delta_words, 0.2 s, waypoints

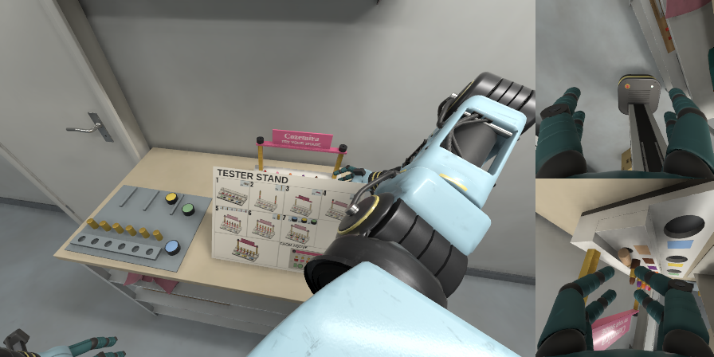R 252 554 548, -59 57 57, -56 22 -80, 25, tips 19 -21 131, 19 21 131, -19 21 131, -19 -20 131. L -352 546 13, 0 100 0, 64 0 77, 112, tips 19 66 131, 19 -66 131, -19 -66 131, -19 66 131. Base. Head -50 45. Camera 665, 0 70 71, 100 0 0

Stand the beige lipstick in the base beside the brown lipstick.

R right 2 near 1 tipnear 3 ccw 1 tipright 10 open 1t500501500i500500500m500500500r500501500 L right 0 tipaway 0 B500500500 E496500
